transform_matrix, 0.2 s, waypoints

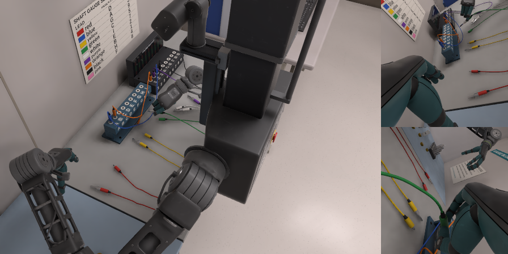R 390 -163 107, 56 23 -79, 4 95 30, 2, tips 17 34 106, 18 57 108, 6 44 63, -10 42 56. L 444 286 226, 0 0 -100, -34 94 0, 96, tips 15 12 123, 21 -106 124, 4 -106 125, -13 -107 122. Base. Camera -126 666 1148, 26 -60 -76, -90 -43 3
right matrix: -0.826 0.035 0.563 0.390 0.197 0.953 0.230 -0.163 -0.528 0.301 -0.794 0.107; gripper: 0.002; thumb: 0.017 0.034 0.106; index: 0.018 0.057 0.108; middle: 0.006 0.044 0.063; ring: -0.010 0.042 0.056
left matrix: -0.939 -0.345 0.000 0.444 -0.345 0.939 0.002 0.286 -0.001 0.002 -1.000 0.226; gripper: 0.096; thumb: 0.015 0.012 0.123; index: 0.021 -0.106 0.124; middle: 0.004 -0.106 0.125; ring: -0.013 -0.107 0.122
base: 0.000 0.000 0.000

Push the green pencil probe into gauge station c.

right matrix: -0.847 0.157 0.508 0.395 0.309 0.923 0.231 -0.160 -0.432 0.352 -0.830 0.124; gripper: 0.000; thumb: 0.017 0.039 0.104; index: 0.019 0.051 0.105; middle: 0.006 0.045 0.063
left matrix: -0.939 -0.345 0.000 0.444 -0.345 0.939 0.003 0.287 -0.001 0.002 -1.000 0.225
